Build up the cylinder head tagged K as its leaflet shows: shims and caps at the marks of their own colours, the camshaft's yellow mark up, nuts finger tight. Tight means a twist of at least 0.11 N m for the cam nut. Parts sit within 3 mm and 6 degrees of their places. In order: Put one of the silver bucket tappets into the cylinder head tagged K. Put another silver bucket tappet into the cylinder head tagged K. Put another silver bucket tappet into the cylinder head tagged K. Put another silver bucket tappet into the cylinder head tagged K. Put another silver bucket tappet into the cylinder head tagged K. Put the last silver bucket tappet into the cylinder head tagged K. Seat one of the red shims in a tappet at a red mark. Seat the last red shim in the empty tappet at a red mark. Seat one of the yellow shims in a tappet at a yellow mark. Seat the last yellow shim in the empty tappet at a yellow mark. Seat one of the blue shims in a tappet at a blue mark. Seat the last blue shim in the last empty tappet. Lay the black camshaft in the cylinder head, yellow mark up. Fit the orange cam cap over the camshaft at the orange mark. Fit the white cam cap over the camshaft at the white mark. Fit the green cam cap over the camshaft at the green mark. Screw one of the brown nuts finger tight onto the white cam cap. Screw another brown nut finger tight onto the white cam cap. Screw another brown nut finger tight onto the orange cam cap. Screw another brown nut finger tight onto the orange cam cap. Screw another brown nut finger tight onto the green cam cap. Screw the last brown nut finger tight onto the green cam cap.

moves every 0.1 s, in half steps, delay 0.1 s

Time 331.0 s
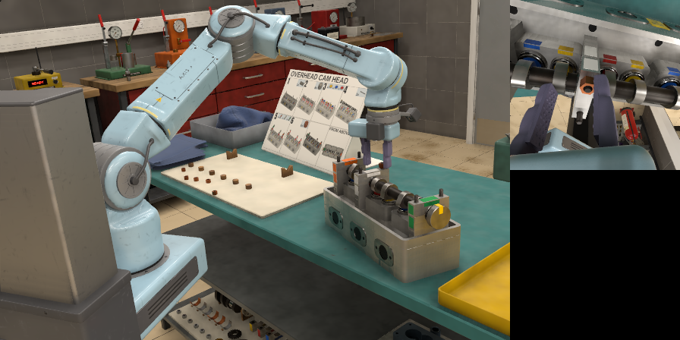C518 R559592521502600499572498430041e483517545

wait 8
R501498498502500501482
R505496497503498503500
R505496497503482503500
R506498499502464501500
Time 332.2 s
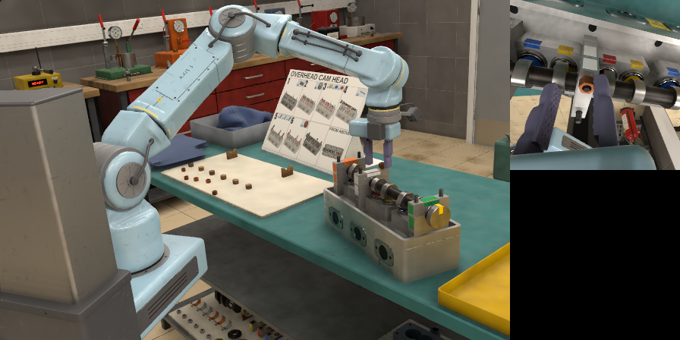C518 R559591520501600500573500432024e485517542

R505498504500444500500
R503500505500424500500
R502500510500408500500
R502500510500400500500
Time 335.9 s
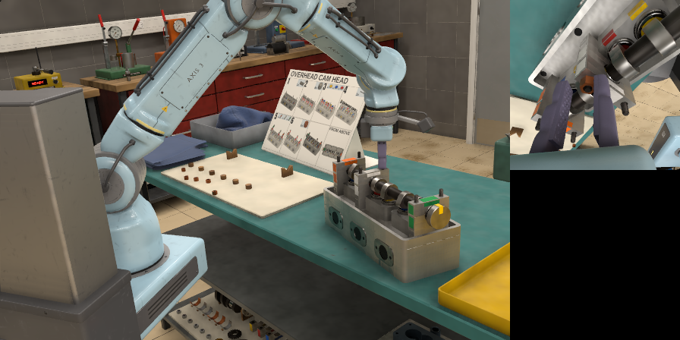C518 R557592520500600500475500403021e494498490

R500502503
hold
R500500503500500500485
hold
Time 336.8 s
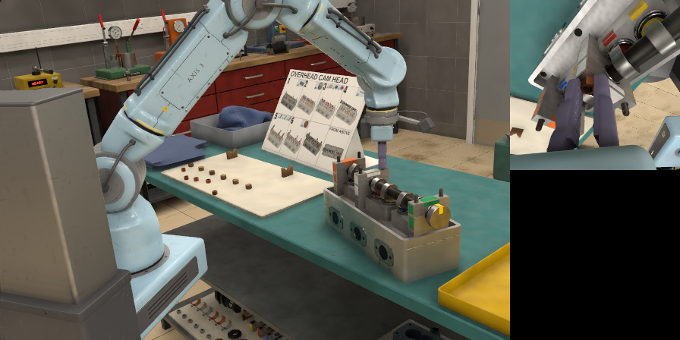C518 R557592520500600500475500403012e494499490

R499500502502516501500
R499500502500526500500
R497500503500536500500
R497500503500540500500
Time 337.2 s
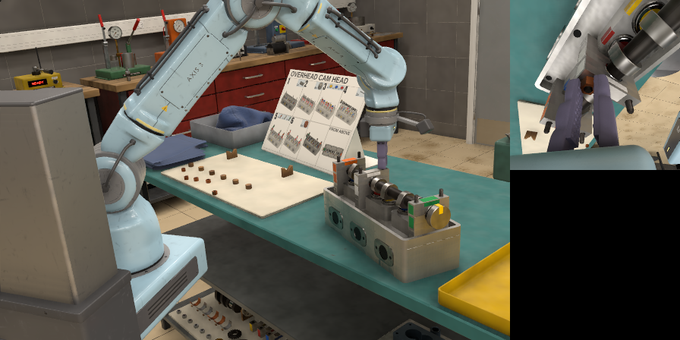C518 R557592520500600500458500409012e494498491

R497500503500540500500
R497500503500540500500
R497500503500538500500
R497500503500538500500
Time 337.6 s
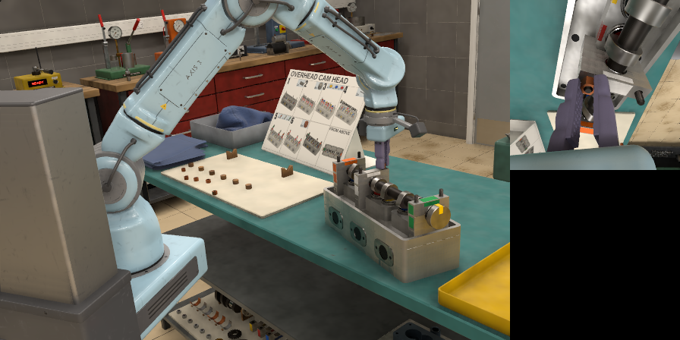C518 R557592520500600500433500426012e493498494

R497500503500540500500
R499500504500540500500
R499500504500540500500
R499500504500540500500
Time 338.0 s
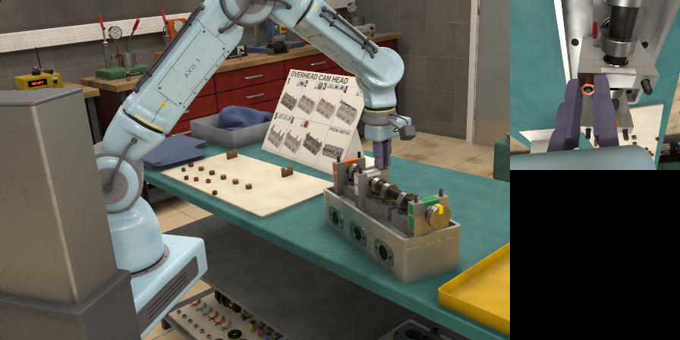C518 R556592521500600500414500449012e492497497

R499500504500540500500
R499500504500540500500
R499500504500538500500
R499500504500540500500
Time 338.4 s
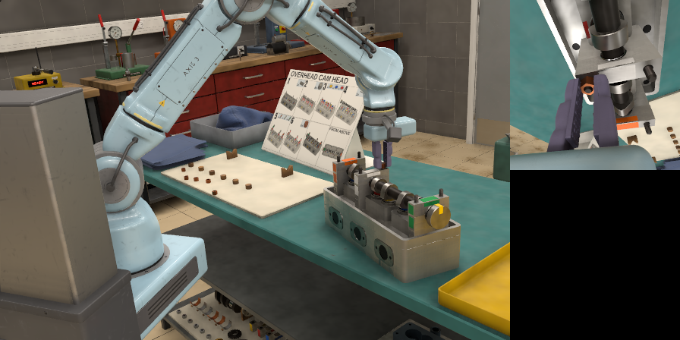C518 R556592521500600500403500476012e491497499

R499500504500540500500e493500521
R499500504500540500500e495500522
R501500506500540500500
R502500504500538500500
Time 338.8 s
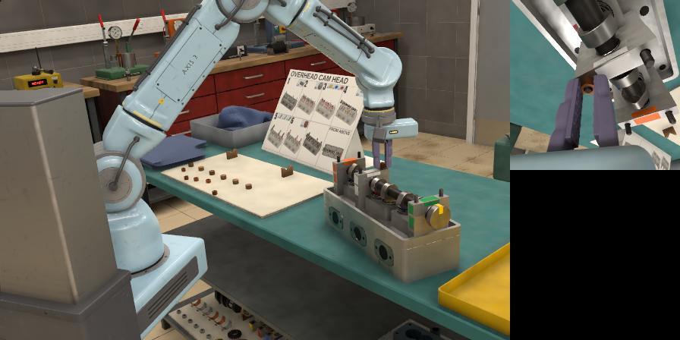C518 R556592522500600500400500506012e490497503

R502500504500538500500
R502500504500540500500
R502500504500540500500
R502500504500540500500
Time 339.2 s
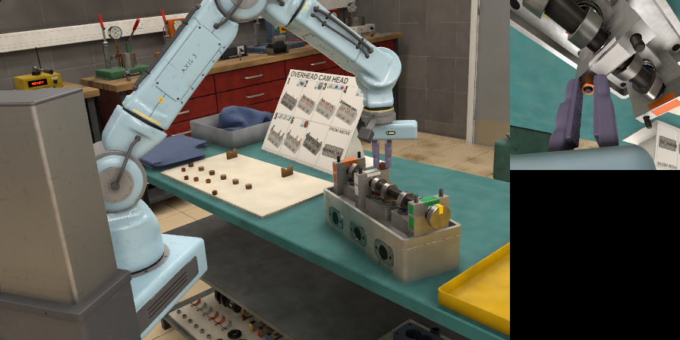C518 R556592522500600500406500534012e489497506

R502500504500540500500
R502500504500540500500
R502500504500540500500
R502500504500538500500
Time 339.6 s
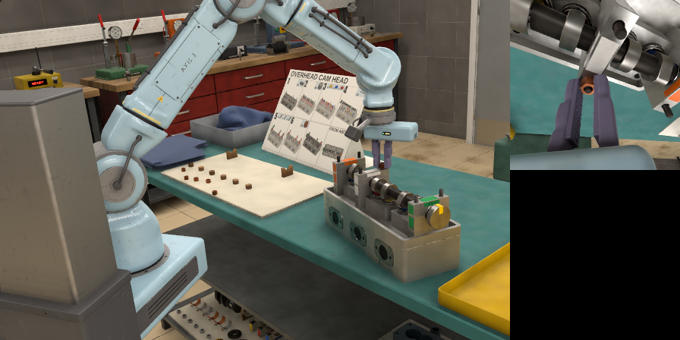C518 R556592522500600500420500561012e488498509

R502500504500538500500
R503500503502540501500
R503500503502540501500
R503500503500540500500
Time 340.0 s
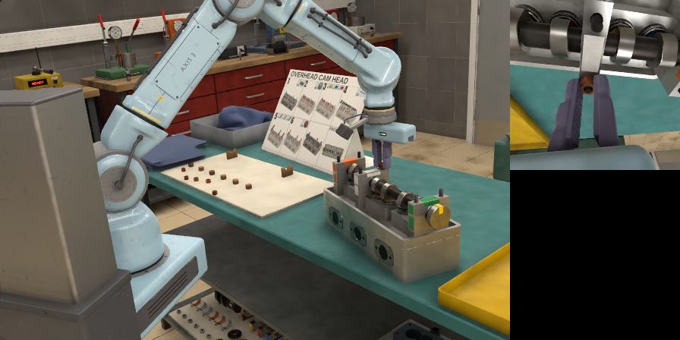C518 R557592523500600500441499581012e488498512

R503500503500540500500
R503500503500540500500
R503500503500540500500
R503500503500540500500
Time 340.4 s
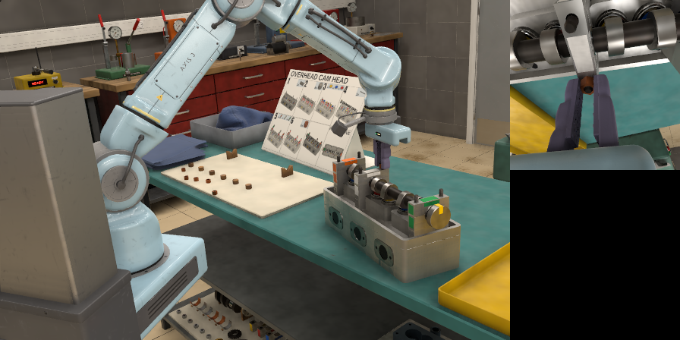C518 R557592523500600500468499595012e488499515

R503500503500538500500
R503500503500540500500
R504500501500540500500
R504500501500540500500
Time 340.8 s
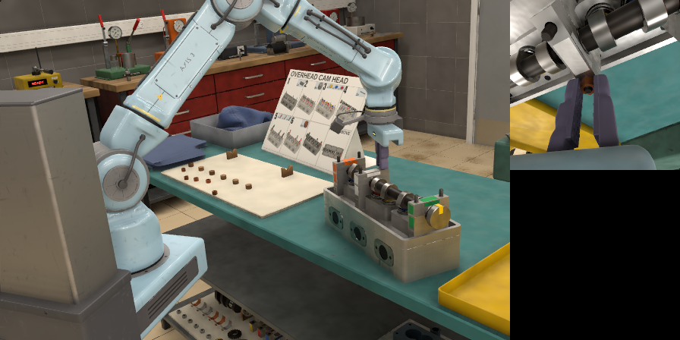C518 R557592523500600501497499600012e487500518

R504500501500540500500
R504500501500540500500
R503500500500538500500
R503500500500538500500
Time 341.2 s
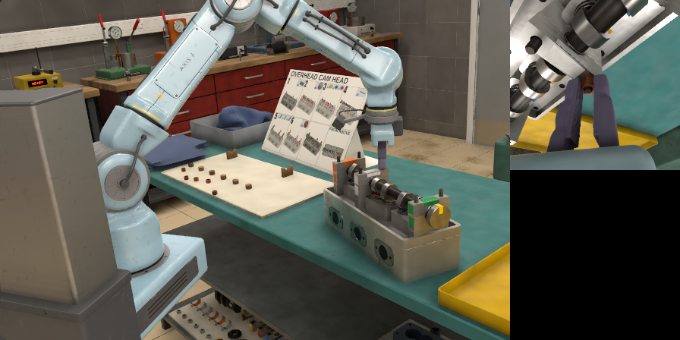C518 R558592523500600501526499597012e487501521

R503500500500540500500
R503500500500540500500
R503500500500538500500
R503500500500538500500
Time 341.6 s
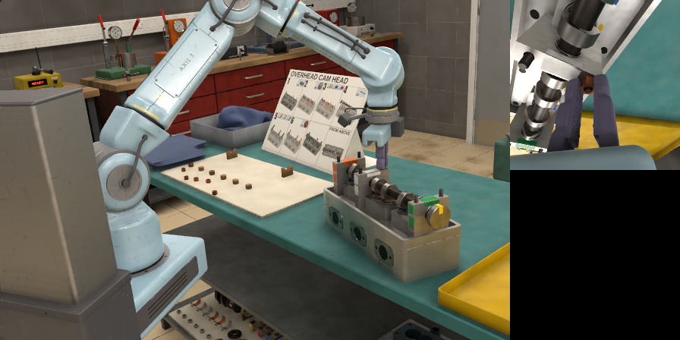C518 R558592523500600501553499585012e486503524

R503500500500538500500
R503500500500540500500
R503500500500540500500
R503500500500540500500
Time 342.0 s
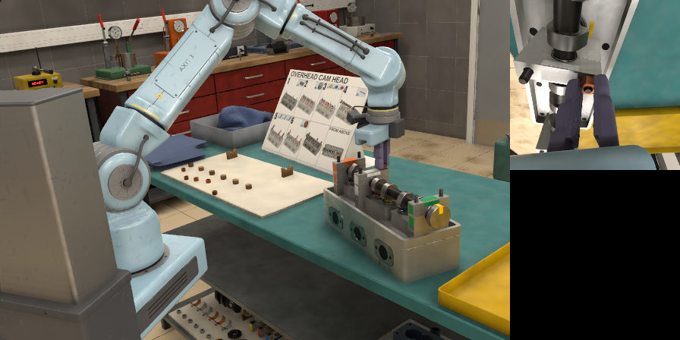C518 R559592523500600500576499565012e486504527

R501500498500538500500
R501500498500538500500
R501500498500540500500
R501500498500538500500
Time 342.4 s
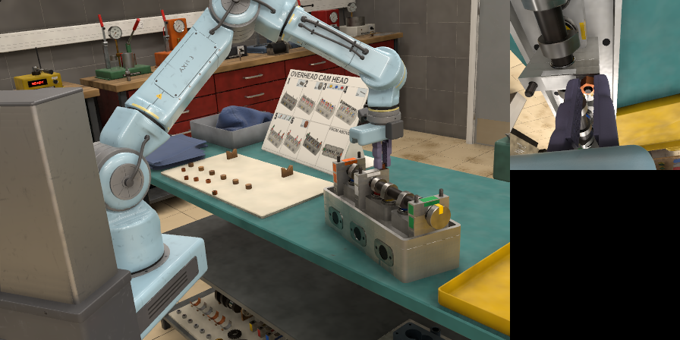C518 R559592522500600500592500540012e486506530

R501500498500538500500e499514520
R501500498500540500500
R501498498500540500500
R501500498500540500500
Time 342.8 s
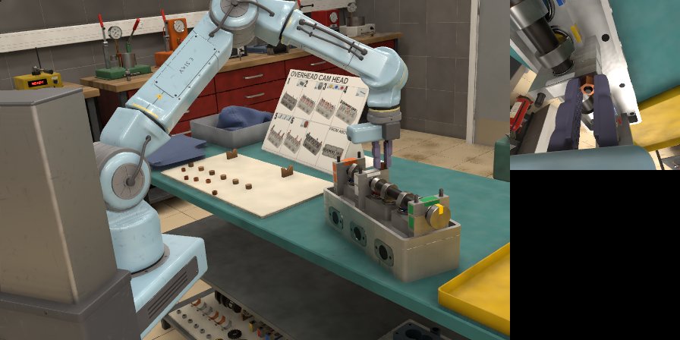C518 R559592522500600500599500512012e485509534

R501500498500538500500
R501500498500538500500
R501498498500538500500
R500498497500538500500
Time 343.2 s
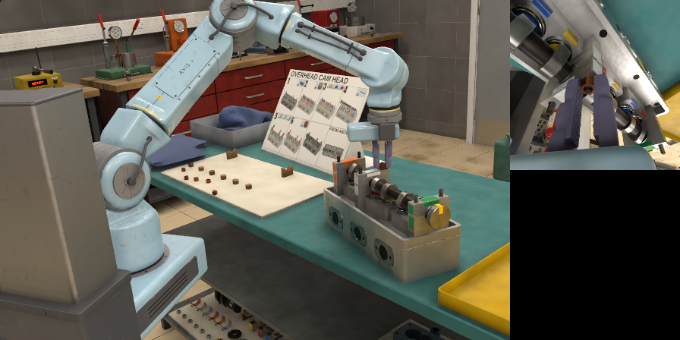C518 R559592521500600500598500482012e485511537

R498498499500538500500
R498498499500540500500
R498498499502540501500
R498498499502540501500
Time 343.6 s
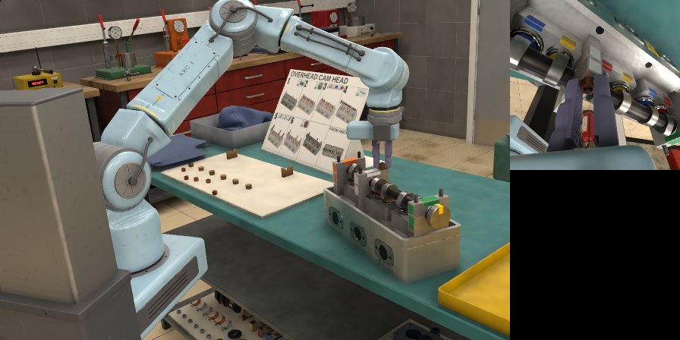C518 R559592521500600500589500454012e485514540

R498498499500540500500
R498498499500538500500
R498498499500536500500
R500498500500522500500
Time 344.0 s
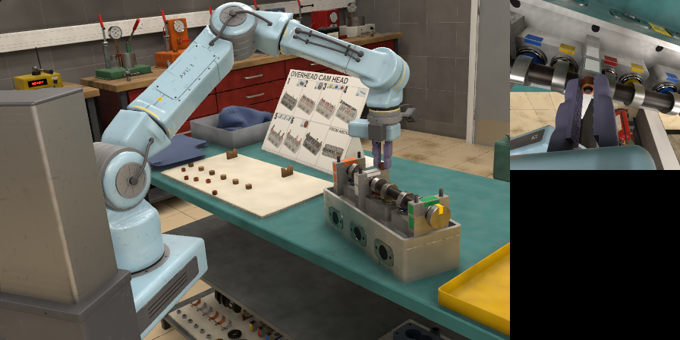C518 R559592521500600500572500431012e484517543

hold
hold
R500498500500508500500
R500498500500516500500
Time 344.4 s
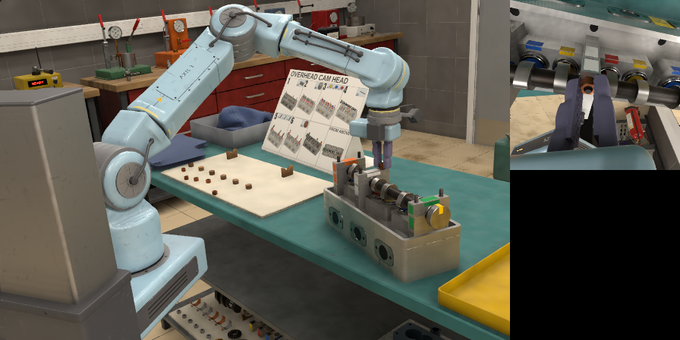C518 R559592521500600500568500427012e484517544

R500498500500520500500
R500498500500520500500
R500498500500520500500
R500498500500522500500
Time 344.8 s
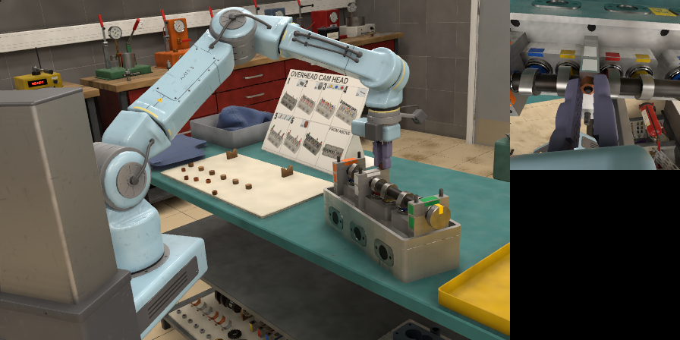C518 R558592520500600500556500417012e484519545

R500498500500522500500
R500498500500520500500
R500498500500520500500
R497498500500520500500
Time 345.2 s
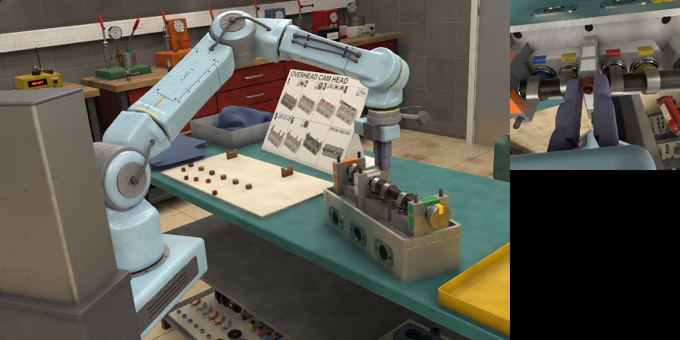C518 R558592520500600500542500409012e484521547

R497498500500520500500
R497498500500520500500
R499498502500520500500
R499498502500522500500
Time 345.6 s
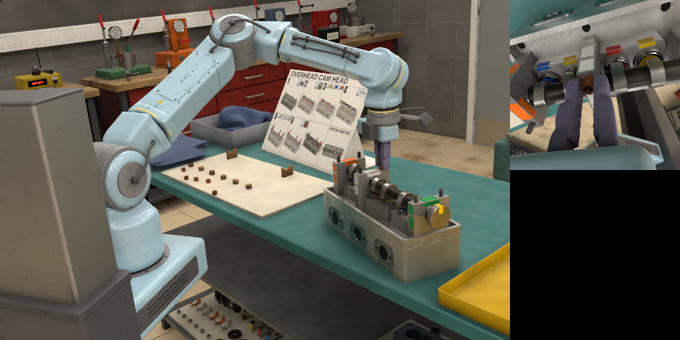C518 R558592520500600500528500404012e484522548

R499498502500522500500
R499498502500520500500
R499498502500520500500
R499498502500520500500
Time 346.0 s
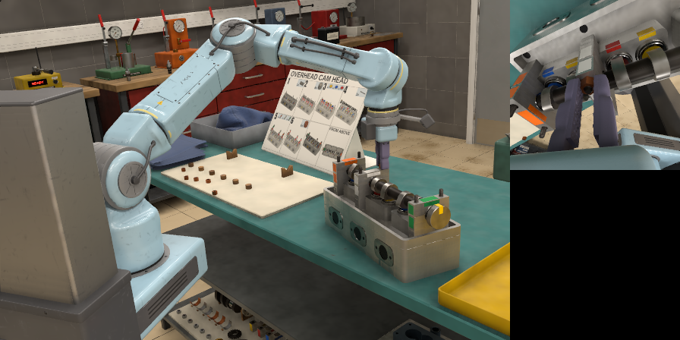C518 R558592520500600500512500401012e484524550

R499498502500520500500e500514510
R499498502500520500500
R499498502500520500500
R499498502500520500500
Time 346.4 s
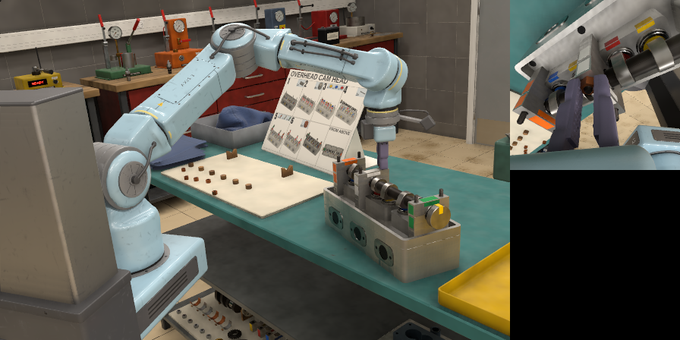C518 R558592520500600500496500400012e484527552

R499498502500520500500
R499498502500520500500
R499498502500520500500
R499498502500522500500
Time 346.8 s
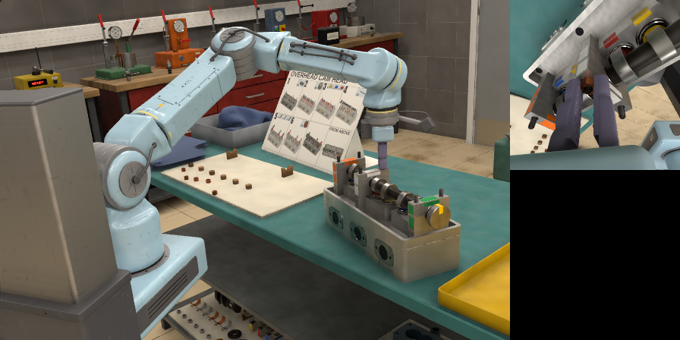C518 R557592520500600500481500402012e484529553

R499498502500522500500
R499498502500520500500
R499498502500520500500
R499498502500520500500
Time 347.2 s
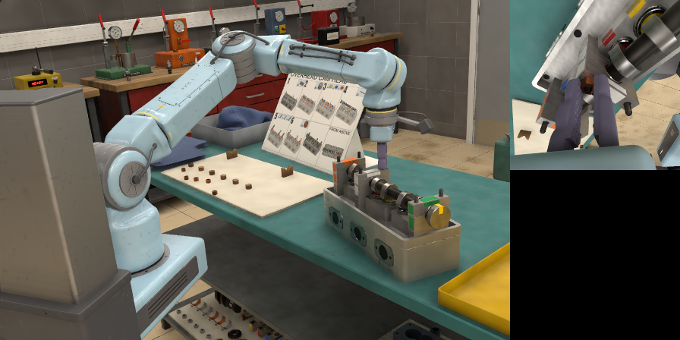C518 R557592520500600500466500406012e483531554

R499498502500520500500
R499498502502520501500
R499498502502522501500
R499498502500522500500
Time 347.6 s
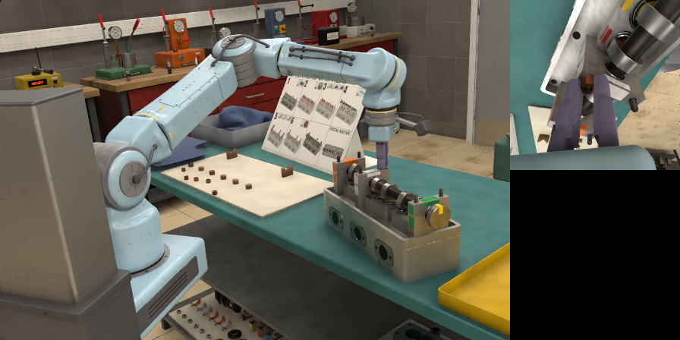C518 R557592520500600500451500413012e484533555

R499498502500520500500
R499498502500520500500
R499498502500520500500
R499498502500520500500
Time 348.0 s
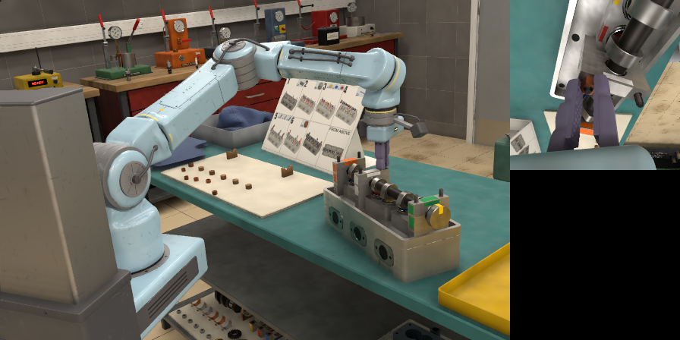C518 R557592520500600500438500421012e484536556

R499498502500520500500
R499498502500520500500
R499498502500522500500
R499498502500522500500e502528510
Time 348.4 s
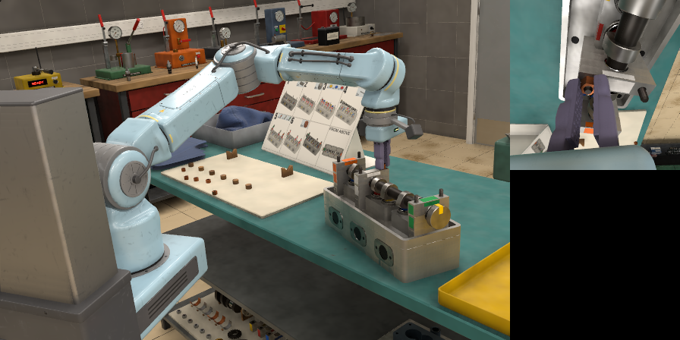C518 R557592521500600500427500432012e484538557

R499498502500520500500e505540512
R499498502500520500500e505542512
R499498502500520500500e505542509
R499498502500520500500e506542508
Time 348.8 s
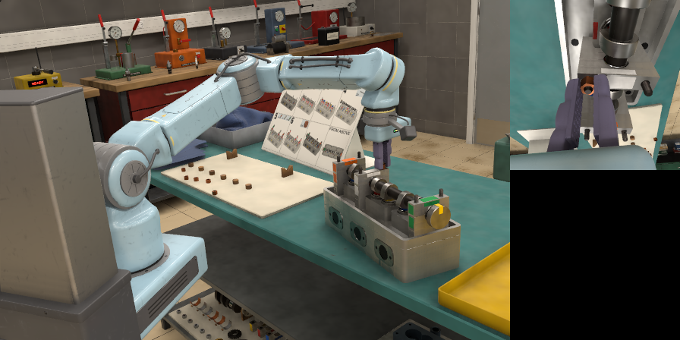C518 R556592521500600500417500444012e485547560

R500498503500522500500e506542505
R500498503500520500500e507536504
R500498503500512500500e503524503
hold
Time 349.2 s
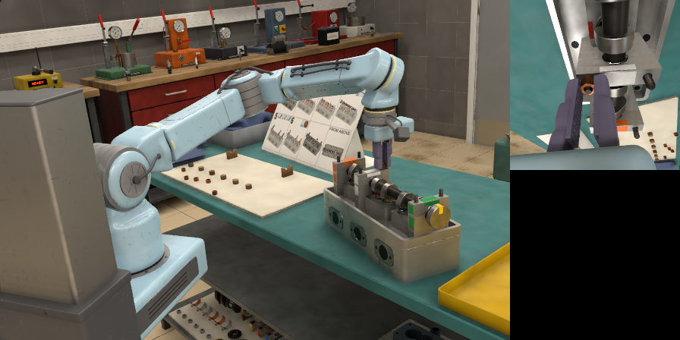C518 R556592521500600500410500456012e486554560

hold
hold
R500500500500500500500
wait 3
R500500500500500500514
R500500500500500500511
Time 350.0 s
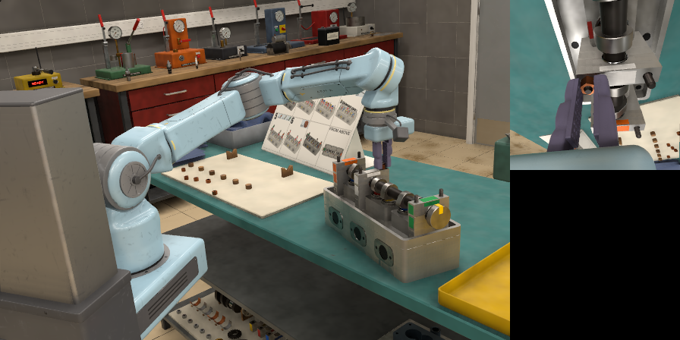C518 R556592521500600500410500456013e486555560

hold
hold
hold
R497498500
R494496498498498499500e496510505
